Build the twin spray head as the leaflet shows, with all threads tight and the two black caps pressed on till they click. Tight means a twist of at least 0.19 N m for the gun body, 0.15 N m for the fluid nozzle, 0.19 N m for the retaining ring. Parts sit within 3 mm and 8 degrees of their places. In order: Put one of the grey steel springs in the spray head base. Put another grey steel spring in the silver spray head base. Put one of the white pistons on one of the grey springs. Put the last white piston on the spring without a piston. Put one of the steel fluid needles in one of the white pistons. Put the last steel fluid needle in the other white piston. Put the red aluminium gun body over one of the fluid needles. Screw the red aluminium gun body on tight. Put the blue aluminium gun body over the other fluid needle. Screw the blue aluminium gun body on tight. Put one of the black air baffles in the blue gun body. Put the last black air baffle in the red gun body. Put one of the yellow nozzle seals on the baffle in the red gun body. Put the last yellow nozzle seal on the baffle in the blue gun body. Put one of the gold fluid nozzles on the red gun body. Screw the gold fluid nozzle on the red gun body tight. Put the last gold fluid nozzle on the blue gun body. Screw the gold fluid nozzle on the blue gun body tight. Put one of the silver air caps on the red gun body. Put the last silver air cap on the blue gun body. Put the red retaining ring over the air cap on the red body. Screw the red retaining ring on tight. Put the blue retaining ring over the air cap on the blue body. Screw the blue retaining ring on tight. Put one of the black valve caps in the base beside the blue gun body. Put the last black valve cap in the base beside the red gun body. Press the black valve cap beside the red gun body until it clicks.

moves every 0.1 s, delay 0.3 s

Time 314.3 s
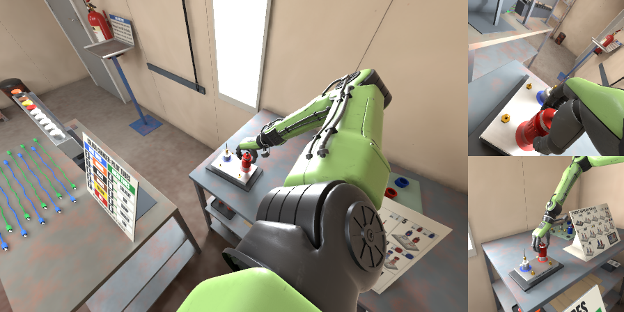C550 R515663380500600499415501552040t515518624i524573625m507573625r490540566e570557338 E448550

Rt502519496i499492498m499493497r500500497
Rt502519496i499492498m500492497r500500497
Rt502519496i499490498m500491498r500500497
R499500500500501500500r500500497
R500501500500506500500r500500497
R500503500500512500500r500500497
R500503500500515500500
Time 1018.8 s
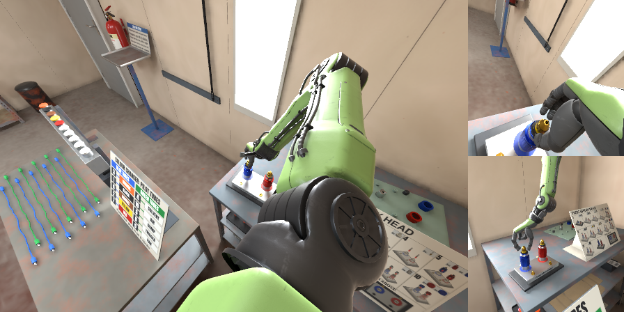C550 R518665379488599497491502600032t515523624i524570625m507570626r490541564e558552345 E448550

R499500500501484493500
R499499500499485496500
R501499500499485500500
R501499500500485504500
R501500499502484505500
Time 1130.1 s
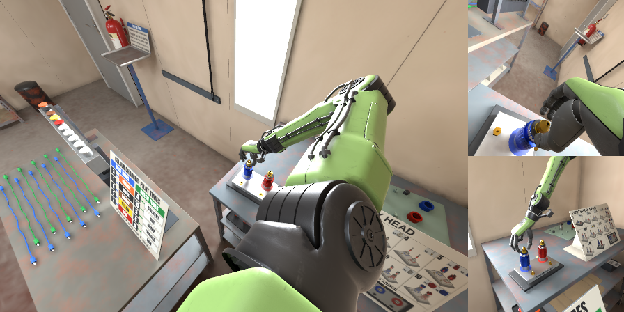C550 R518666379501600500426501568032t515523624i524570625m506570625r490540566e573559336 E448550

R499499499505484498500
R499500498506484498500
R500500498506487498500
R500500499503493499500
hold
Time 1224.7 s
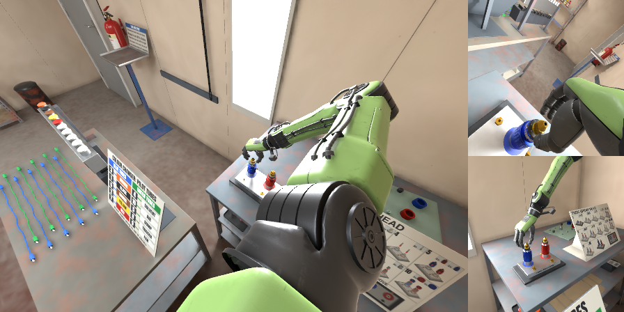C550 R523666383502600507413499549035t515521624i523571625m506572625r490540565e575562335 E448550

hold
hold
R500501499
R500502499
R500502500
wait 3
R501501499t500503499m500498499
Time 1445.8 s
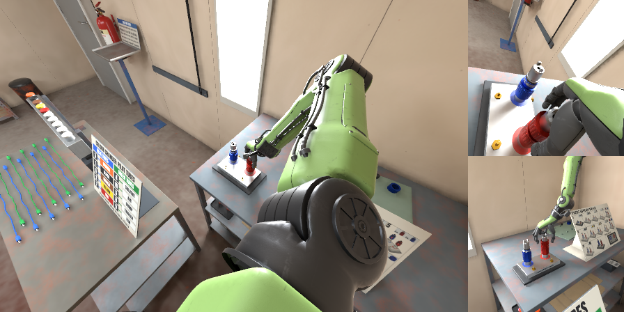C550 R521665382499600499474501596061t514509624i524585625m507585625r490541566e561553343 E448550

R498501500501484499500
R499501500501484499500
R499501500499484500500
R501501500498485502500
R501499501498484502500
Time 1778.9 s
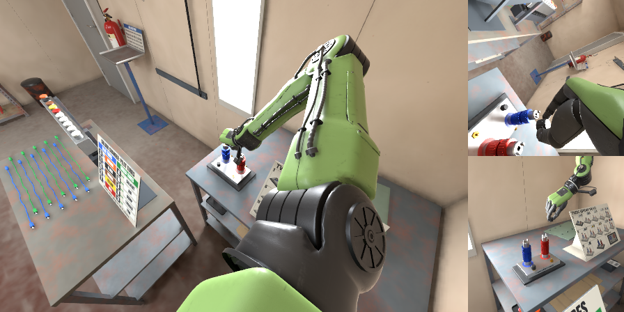C550 R500646383521590538418495557007t515532624i515563625m507545565r490542557e555544345 E448550

hold
R500500500
R500503500e501503500
R500508500e501509500
R500515500e501515500
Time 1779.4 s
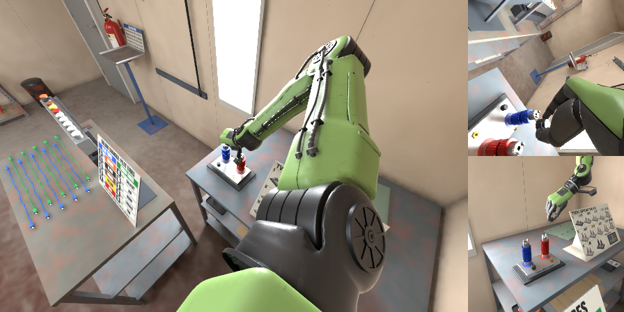C550 R500646383521590538418495557007t516532624i515563625m507545565r490542557e555545345 E448550

R499520500t500506498e499519500
R499525500e495520502
R499529499e490519503
R499529499e492521503
R499527500e496522501
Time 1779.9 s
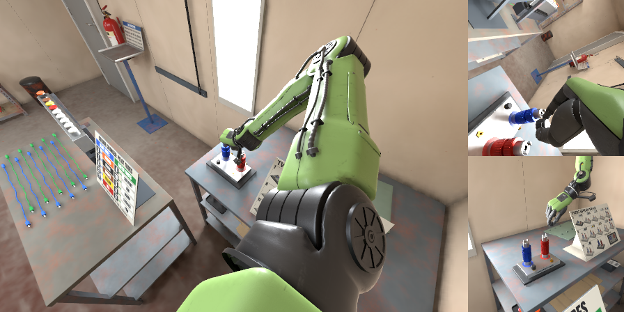C550 R500646384521590538418495557007t516532624i515563625m507545565r490542557e555545345 E448550

R500525500e500523500
R500524500e502524499
R499525499e500523500
R499525499e500523500
R499525500e499523500
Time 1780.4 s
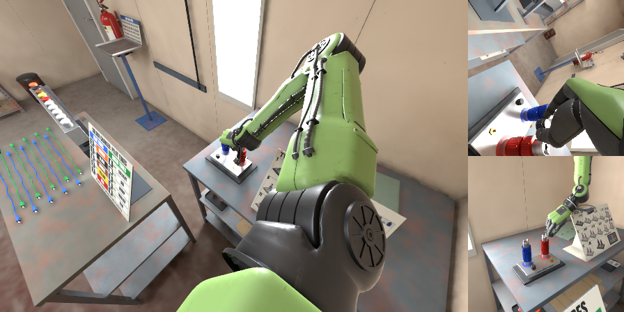C550 R500647383522590536418497557007t516532624i515563625m507545565r490542557e553542346 E448550

R499525500e499523500
R500526500e499523500
R500524500e502524499
R499525500e501524500
R499524500e501523500
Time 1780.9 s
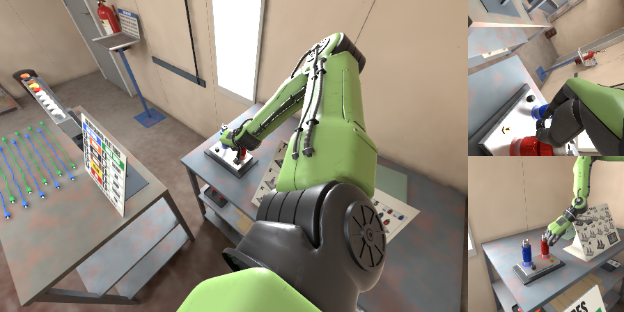C550 R500647383522590536418497558007t516532624i515563625m507545565r490542557e553542346 E448550

R499522500e505525498
R499517500e511526496
R500511499e508517497
Re504507499
hold
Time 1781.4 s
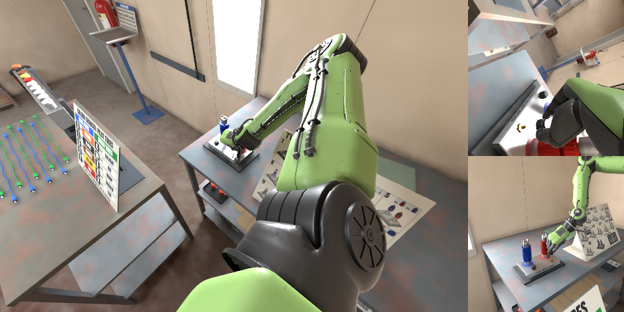C550 R500647383522590537418496557007t516532624i515563625m507545565r490542557e554543346 E448550

hold
hold
hold
hold
R499500500
Rt499506498
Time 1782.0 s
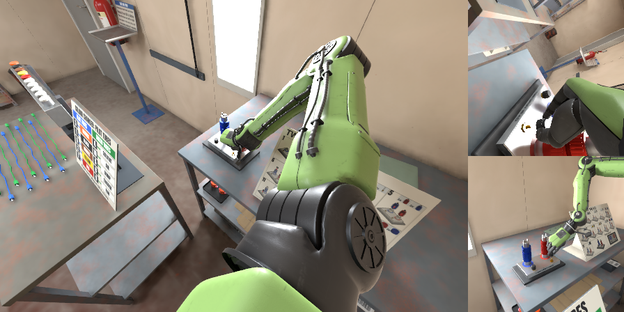C550 R500646383521590538418495557007t516532624i515563625m507545565r490542557e555545345 E448550

hold
hold
R500502500e500502500
R500507500e500507500
R500511500e500511500
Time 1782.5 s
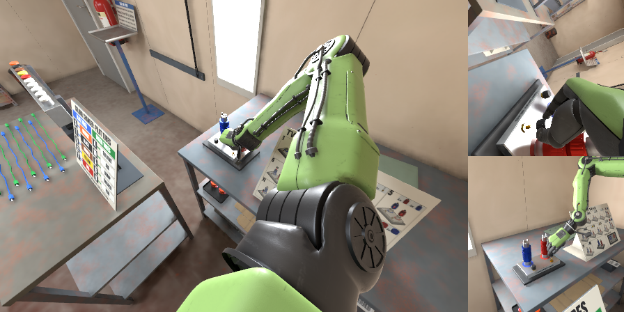C550 R500646383521590538418496557007t515532624i515563625m507545565r490542557e555544345 E448550

R500510500e500510500
Re500505500
hold
hold
R500501500
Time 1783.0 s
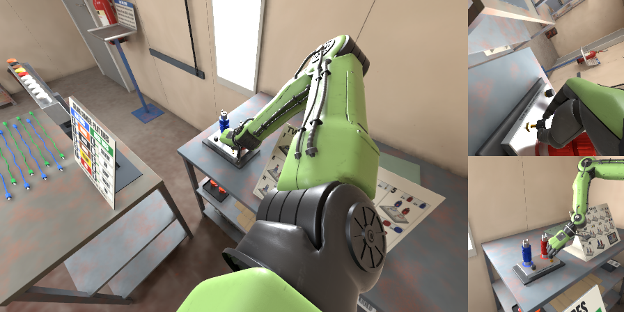C550 R500646383521590538418496557007t514532624i515563625m507545565r490542557e555544345 E448550

R500504500e500505500
R499507500e501508500
R499507500e500508500
Rt503506499e500503500
hold
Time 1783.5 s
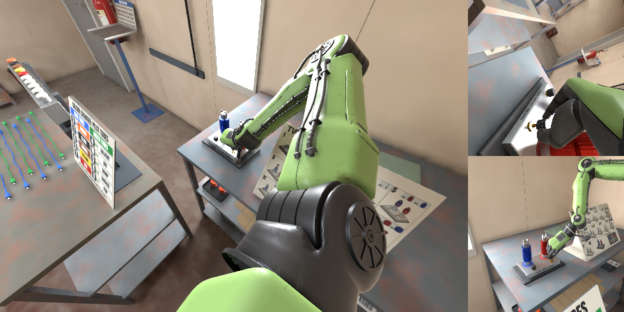C550 R500646384521590538418496557007t514532624i515563625m507545565r490542557e555544345 E448550

hold
R500499500e501498500
R500495500e501495500
R500492500e501492500
R500493500t501502500i500499500r500500501e501493500
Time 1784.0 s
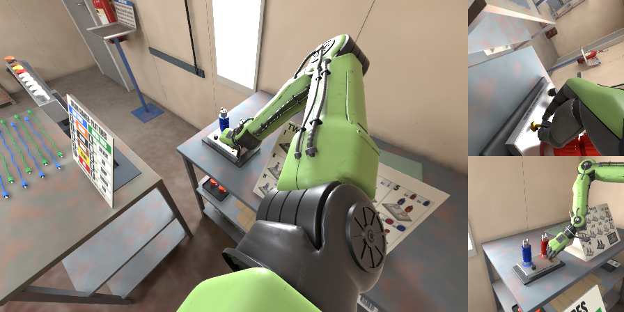C550 R500646384521590538418495557004t514533624i516561625m507545565r490542557e554544346 E448550

Rm499499501r500499502
Ri500498500m499499502
Rt500503499i500497499r500499502
Rm500500502
Ri501496499
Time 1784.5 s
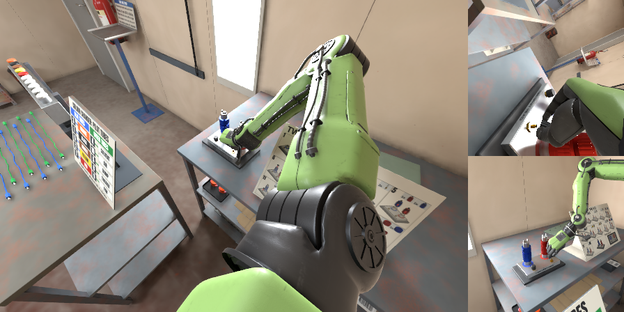C550 R500646384521590538418495557005t516533624i515562625m507545565r490542558e555544345 E448550

R496495503502499499500
R491490510504497497500
R487487514506496496500
R485486513506496496500
R484486511506496496500
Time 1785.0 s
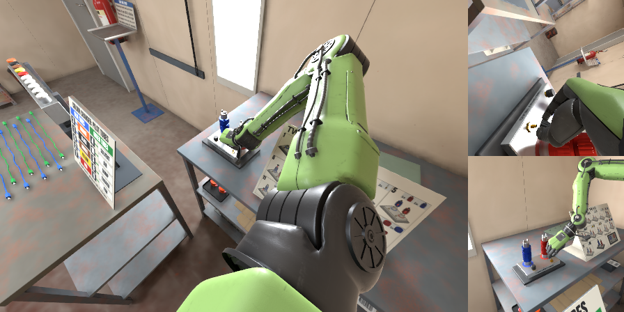C550 R499646384521590538418495557004t516533624i516562625m506544567r490541560e554544346 E448550

R485486510506495496500
R489490507504497497500
R495495503502499499500
R499498500
hold
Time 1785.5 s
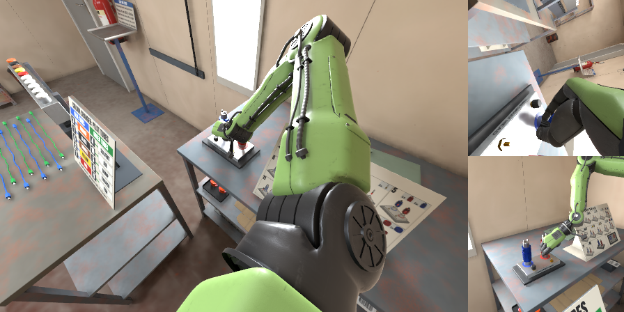C550 R492639391524584549413496550004t516533624i516561625m506544567r490541560e542537348 E448550

hold
R500503500e500503500
R499510500e500511500
R499519500e498518500
R500525500e496522501
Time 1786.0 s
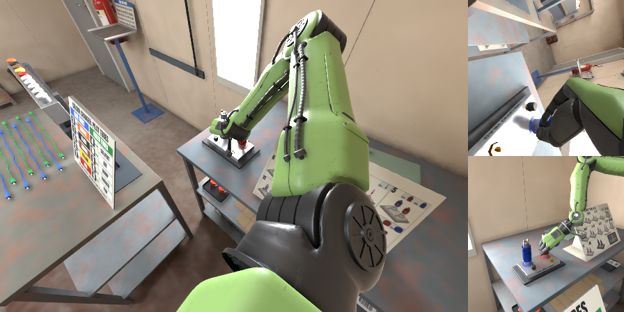C550 R491637392524582551413495549004t516533624i516561625m506544567r490541560e540536348 E448550

R500525500e497523501
R500520500e504523499
R500512500e505515499
Re503506499
hold
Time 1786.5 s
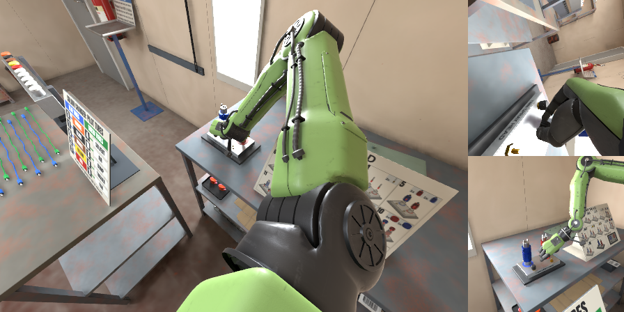C550 R491638392525583551413496549004t516533624i516561625m506544567r490541560e539536348 E448550

hold
hold
hold
R500501499
R500505499e500505500
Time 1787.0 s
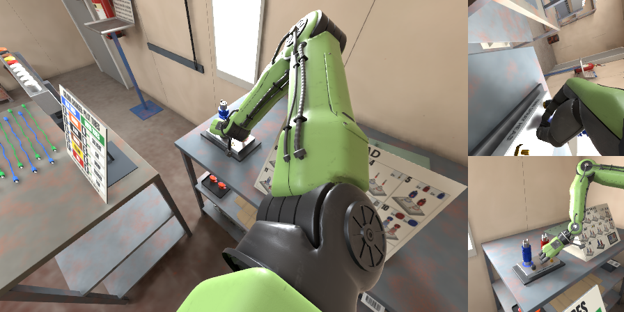C550 R491637392524582551413495549004t516533624i516561625m506544567r490541560e540536348 E448550

R499507500e501508500
R500506500e502507500
R500502500e501503500
hold
hold
Rt501502500i500498500
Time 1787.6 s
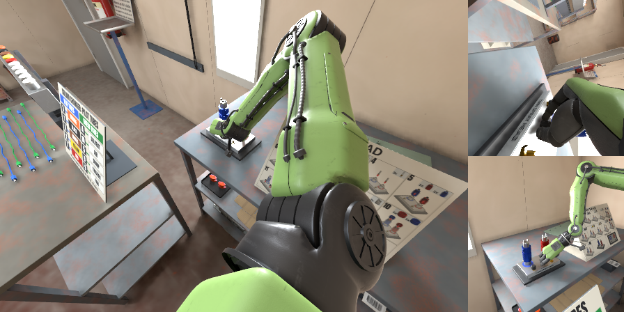C550 R491637392524582551413495549004t516533624i516561625m506544567r490541560e540536348 E448550

Rt500501500i500499500
Rt500499500i500501500
Rt500497500i500502500
Rt500496500i500504500
Rt500492500i500506500m500500501r500500501
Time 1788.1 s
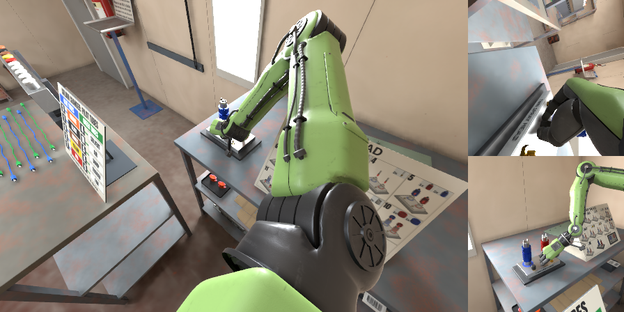C550 R491637392524582551413495549004t515534624i516562626m506544567r490541560e540536348 E448550

Rt501490501i500506500m500499503r500499503
Rt501490501i499504500m500500505r500499504
Rt501492501r500500504
Rt502493500m500500502r500500503
Rm500500502
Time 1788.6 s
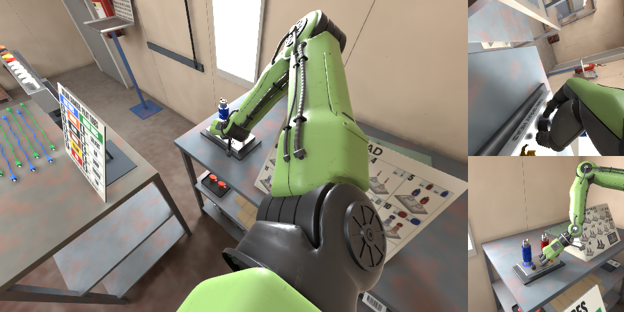C550 R491637392524582551413495549014t514527624i516569625m506544569r490541561e540536348 E448550

hold
Rt503498501
Rt503499501
Rt504500501
hold
Rt504501501
R500499501t504501500
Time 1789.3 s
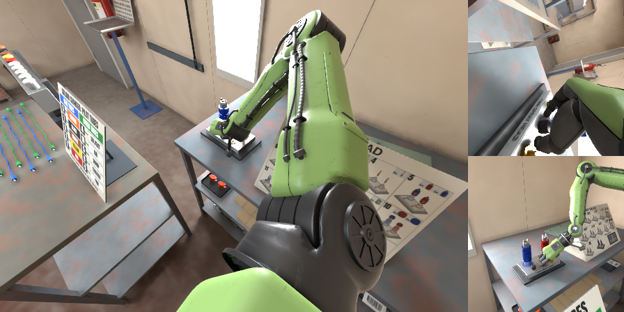C550 R491637392524582551413495549022t514520624i515570625m506543574r490540566e540536348 E448550

R500493501t505501500e503493500
R500483501t505502500e503484499
R500474500t502502500e504477499
R499471499t498501500e505476499
R500474499t497501500e502477500
R500481500e498480500
R499490501e497488500
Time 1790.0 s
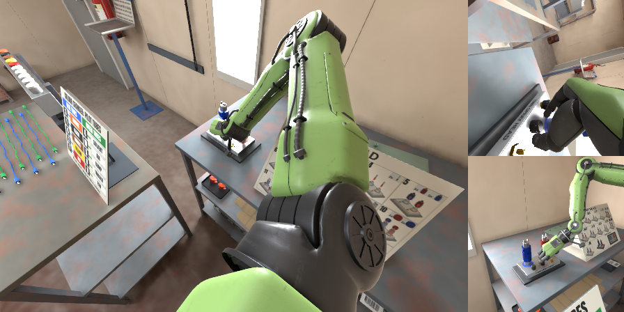C550 R491638392524583551413495549020t518522625i515570625m506543574r490540566e541534348 E448550

Re499497500
hold
hold
hold
R500501500499500501500
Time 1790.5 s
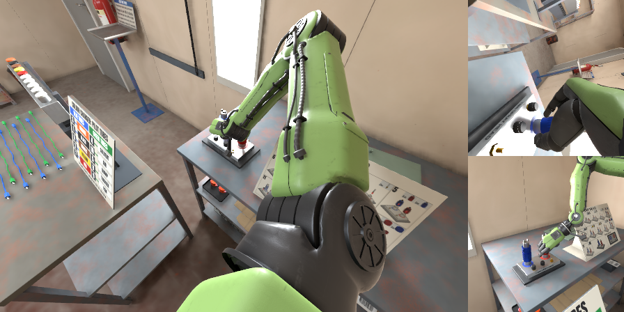C550 R491637392524583551413495549019t515523625i515570625m506543574r490540566e540536348 E448550

R500503501497500501500
R500506502495500502500
R500507503493500503500
R500508504491501504500
R501508505490501505500
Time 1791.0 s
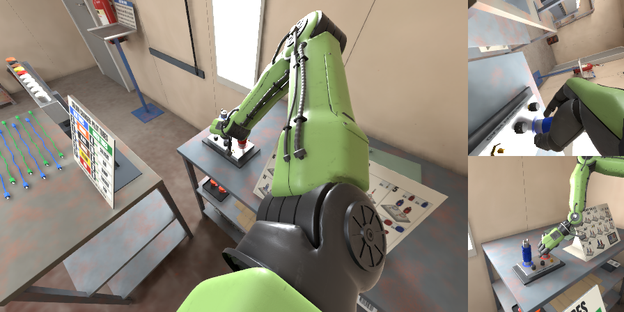C550 R491638392523584549413496549019t515523625i515570625m506543574r490540566e541536348 E448550

R501508504489501505500
R501506503489501504500
R502505502491501504500
R502504502492501503500
R502503502494501502500
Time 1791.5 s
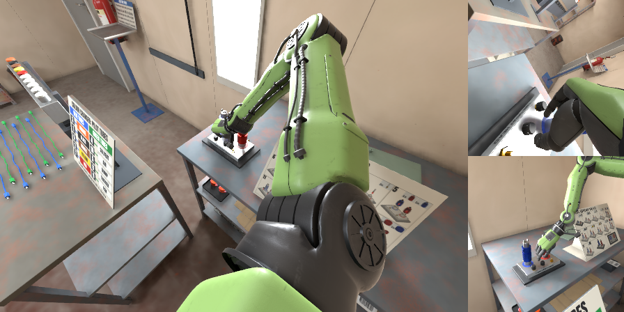C550 R491643393517593533414498551019t515523625i515570625m506543574r490540566e541537348 E448550

R501502501495500502500
hold
hold
hold
R499500499
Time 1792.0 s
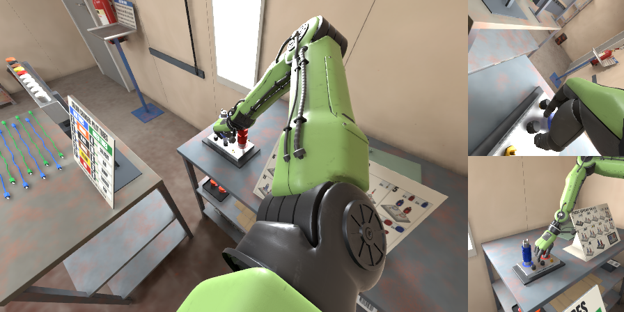C550 R492645394514597521414501552019t515523625i515570625m506543574r490540566e542538348 E448550

R499500498
hold
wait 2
R499502500e499502500
R499508500e499508500
R500514500e499514500
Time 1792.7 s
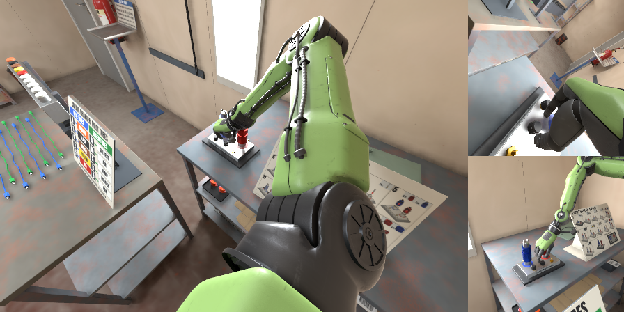C550 R491645393513597521414500552019t515523625i515570625m506543574r490540566e542538348 E448550

R500516500e499515500
R500511500e499510500
hold
hold
Rt500501500i500499500
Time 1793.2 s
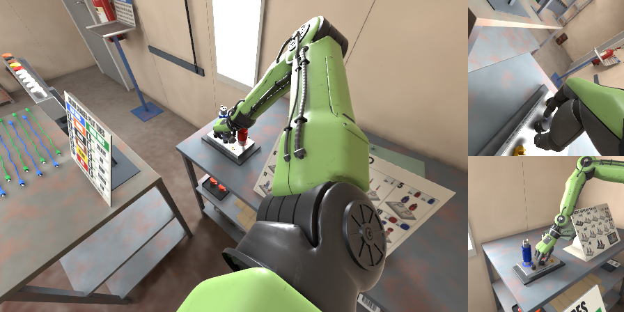C550 R491645393513597521414500552019t515523625i515570625m506543574r490540566e542537348 E448550

Rt500506500i500495500
R500500500
Rt500505500i500495500
Ri500497500
Rt500505499i500495499m500500499
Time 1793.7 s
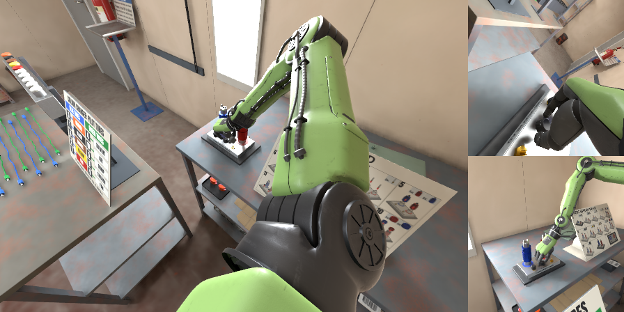C550 R491645393513597521414500552016t515525625i515569626m506543574r490540566e542538348 E448550

Rt500503500i500497500m500500501
Rt500504499i500495499m499500500
Rt500505498i501493498m500500497r500500497
Rt500507498i501492498
Rm500500497r500500497
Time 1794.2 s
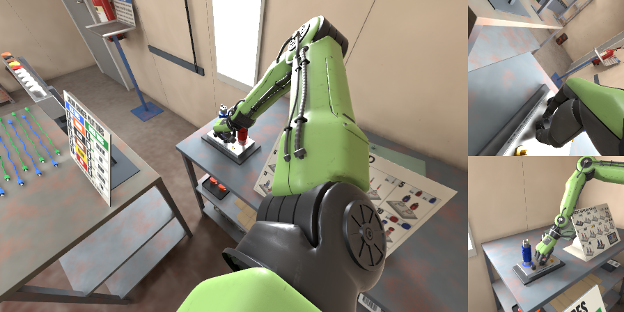C550 R491645393513597521414500552008t515530625i515564626m506543574r490540566e542538348 E448550

Rt501508498m500500497r500500497
Rm500500497
Ri501493498m500500497r500501497
Rm500500497
Ri501492498m500500497r500501498
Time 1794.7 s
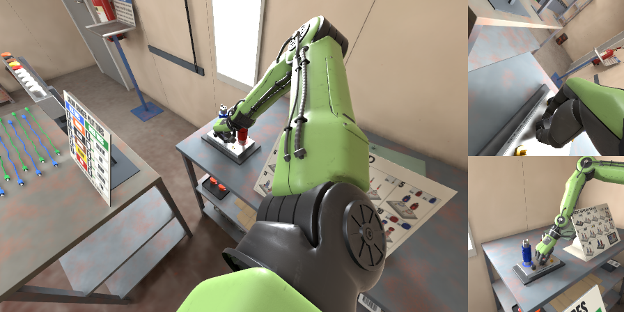C550 R491645393513597521414500552007t515531624i515562625m506544569r490540561e542538348 E448550

R500497500r500501498e499497500
R500490500t500508498m500501498e499490500
R500481500r500501499e501482500
R500475499e503478499
R500474499t501509498m500500499r500501499e503477499
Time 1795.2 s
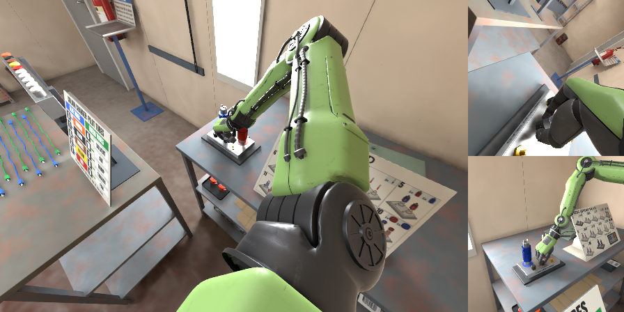C550 R491645393513597521414500552007t515531624i515562626m506544565r490542558e542538348 E448550

R500478499i501491497e498477500
R500485500e497483501
hold
hold
R500501500
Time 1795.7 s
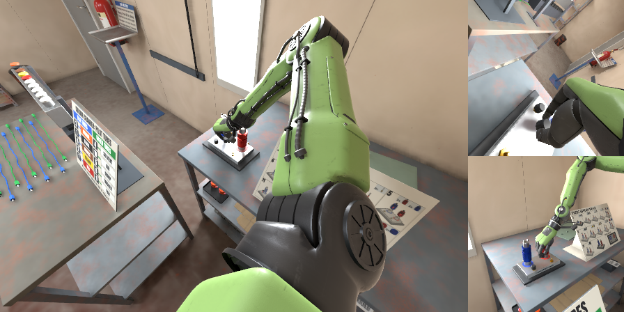C550 R491644393513597521414500552007t515531624i515562625m507545564r490543556e542539348 E448550

hold
hold
R501501498
R504503496
R507506493
R510508490
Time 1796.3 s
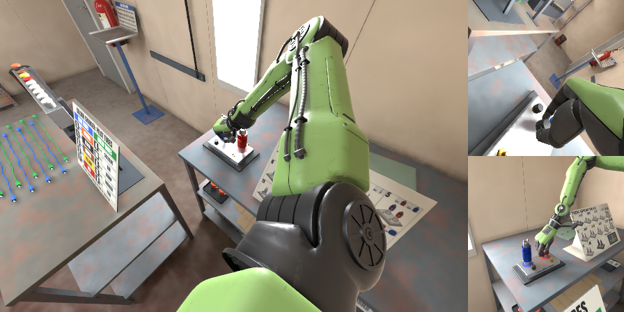C550 R491645393513597521414500552007t515531624i515562625m507545563r490543556e542538348 E448550

R512509487
R512510486
R511510486
R509509487500501500500
R506506489
